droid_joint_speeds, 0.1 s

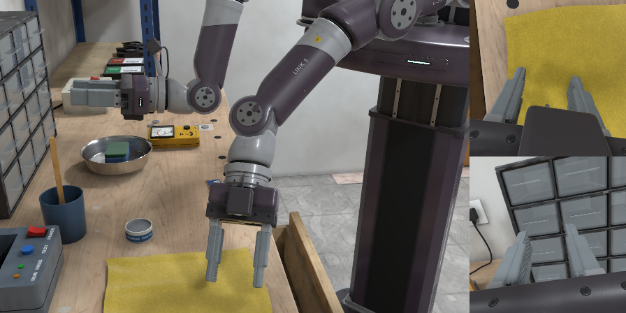R joints 5 46 56 58 36 -78 168, 621 -371 1080, 76 -65 9, -65 -76 0, 43. L joints -23 83 10 38 -57 36 95, 690 39 915, 57 29 -77, 46 -89 0, 53. Torso joints 834. Camera 1122 378 1343, -72 -56 -41, -62 79 0

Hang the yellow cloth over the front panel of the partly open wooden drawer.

[0.00, 0.00, 0.00, 0.00, 0.00, 0.00, 0.00, 0.54, 0.02, 0.25, -0.12, -0.19, 0.06, 0.02, -0.09, 0.44, 0.001]
